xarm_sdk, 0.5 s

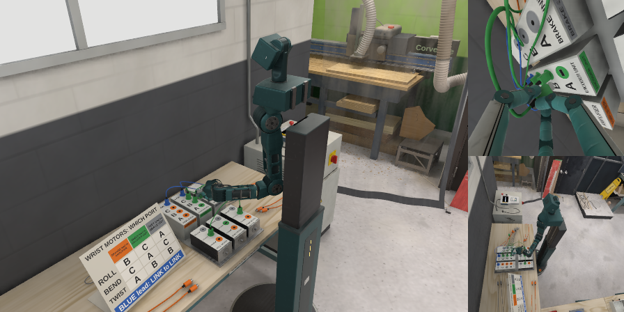R 399 111 182, 74 -5 -67, -26 89 -36, 15, tips 0 -18 153, -9 -5 138, -17 10 153. Base. Camera -713 1184 1252, 56 -67 -48, -78 -63 -2
arm.set_servo_cartesian([398.9, 110.7, 181.9, -151.7, 40.3, -144.3])
arm.set_gripper_position(87)
arm.move_thumb(0.0, -18.3, 152.8)
arm.move_index(-8.6, -5.0, 138.2)
arm.move_middle(-16.8, 9.7, 153.0)
base.move(0.0, 0.0, 0.0)

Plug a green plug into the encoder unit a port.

arm.set_servo_cartesian([398.1, 108.8, 169.1, -153.2, 38.7, -145.2])
arm.set_gripper_position(0)
arm.move_thumb(0.0, 6.2, 139.1)
arm.move_index(-8.4, -4.5, 137.4)
arm.move_middle(14.1, -8.2, 132.0)
base.move(-0.1, 0.0, 0.0)
